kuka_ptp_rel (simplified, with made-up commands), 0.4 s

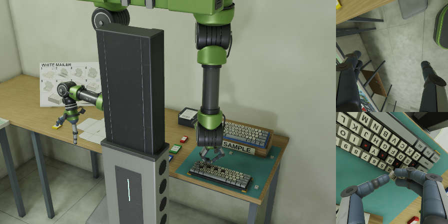R joints -28 -18 91 -39 -71 -88, 323 -158 844, -4 4 -100, -61 79 6, 9, tips 0 -13 129, 12 12 130, -12 13 130. L joints 91 -14 112 -13 -115 -18, 46 524 976, -4 36 -93, -27 -90 -33, 126, tips 0 75 145, 12 -74 147, -12 -74 147. Torso joints 833. Base. Camera -1126 -686 1933, 78 42 -47, 47 -88 0

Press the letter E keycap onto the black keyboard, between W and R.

R: PTP_REL {A1 -0.72, A2 -1.37, A3 0.96, A4 0.13, A5 1.51, A6 -1.52}
R: GRIP(0.0)
